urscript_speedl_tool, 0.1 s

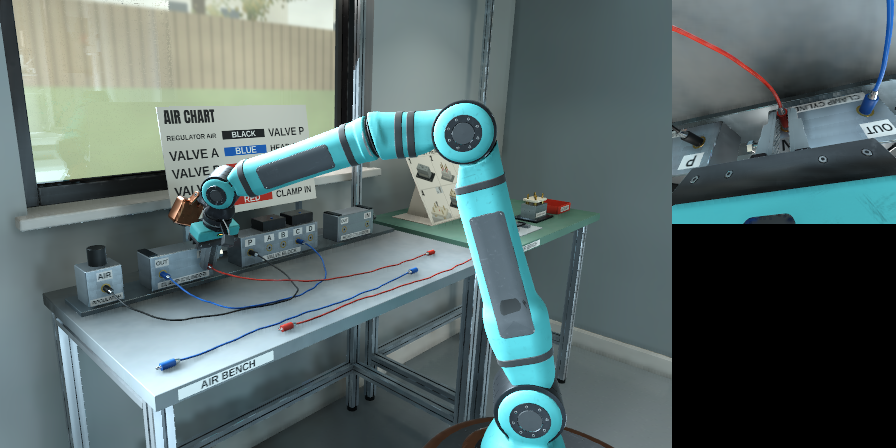R -317 424 1236, -27 92 28, -72 0 -70, 13. Camera 483, 0 25 97, 100 -1 0

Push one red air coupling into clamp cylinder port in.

speedl(in_tool([-0.013, -0.001, 0.014, 0.00, 0.00, 0.00]), a=5)
rq_move(255)
